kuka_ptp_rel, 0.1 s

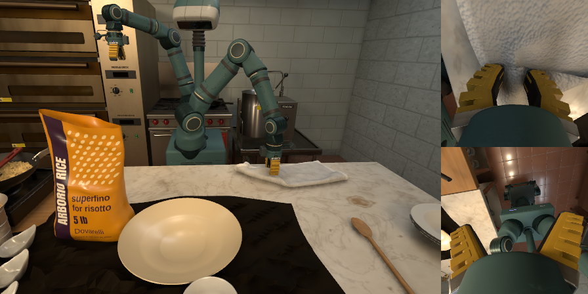R joints -44 19 6 77 -15 100 49, 390 48 448, 0 0 -100, 0 -100 0, 87. L joints 23 -37 -117 121 -31 32 59, -296 380 23, 0 0 -100, -3 100 0, 32. Torso joints 128. Camera 5 1302 490, -8 -93 -36, -100 8 2

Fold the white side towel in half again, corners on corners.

L: GRIP(22.4)
